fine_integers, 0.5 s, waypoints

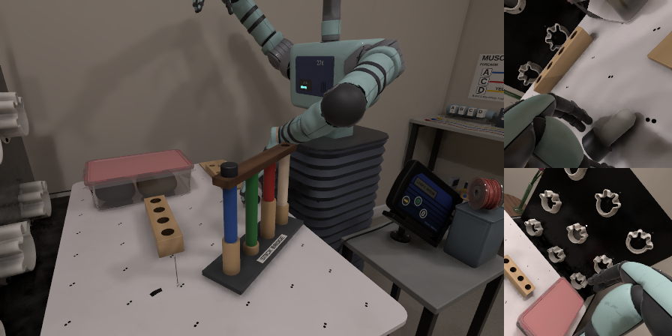R 428 -68 557, 0 0 -100, 100 0 0, 81, tips 13 -10 103, 18 89 104, 3 89 105. L 393 100 22, 0 7 -100, -100 -3 0, 56, tips 13 -5 105, 17 -73 106, 3 -74 105. Base. Camera 814 762 429, -49 -79 -36, -85 52 1
42793,-6833,55685,-22182,-22198,13,8060,1260,-1026,10333,1783,8898,10428,338,8947,10526,39331,10038,2232,-22232,21481,744,5612,1302,-478,10471,1746,-7348,10563,306,-7350,10519,0,0,0

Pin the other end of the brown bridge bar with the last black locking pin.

42784,-6775,55697,-22182,-22191,10,8060,1259,-1023,10334,1784,8896,10429,338,8944,10527,39313,10167,2306,-23815,23154,-3389,5647,1302,-458,10469,1747,-7368,10562,307,-7369,10522,3,-2,1
